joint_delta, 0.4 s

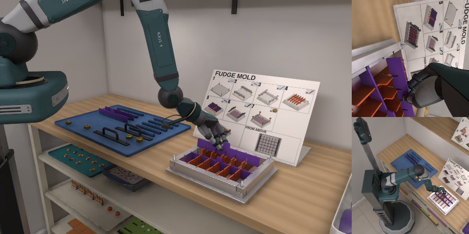R joints -3 53 116 -39 -53, 623 10 926, 42 -46 -78, 74 67 0, 0, tips 15 42 124, 24 54 125, 6 55 126. Torso joints 780. Base. Camera 336 -772 1309, 17 93 -33, 98 -18 0

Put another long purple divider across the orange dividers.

R498515495491494500t501512495i499494498m500494497 B500500500
